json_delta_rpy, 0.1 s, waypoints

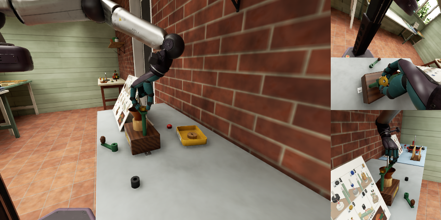R 415 -348 191, 0 1 -100, -45 89 1, 24, tips 15 25 124, 24 64 125, 6 64 125, -10 43 56, -22 42 51. Base. Camera 98 -793 348, 67 68 -31, 71 -71 -2

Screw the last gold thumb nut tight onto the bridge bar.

{"arm": {"position": {"x": -0.8, "y": -2.2, "z": -1.1}, "rotation": {"roll": -0.2, "pitch": -0.2, "yaw": 0.2}, "grip": 0.46, "thumb": {"thumb_x": 0.6, "thumb_y": -8.4, "thumb_z": 0.0}, "index": {"index_x": 0.3, "index_y": 12.5, "index_z": 1.0}, "middle": {"middle_x": 0.0, "middle_y": 12.0, "middle_z": -0.1}, "ring": {"ring_x": 0.0, "ring_y": -1.0, "ring_z": 4.5}, "little": {"little_x": 0.0, "little_y": -0.5, "little_z": 2.5}}, "base": {"forward": 0.0, "left": 0.6, "turn_left": 0.0}}
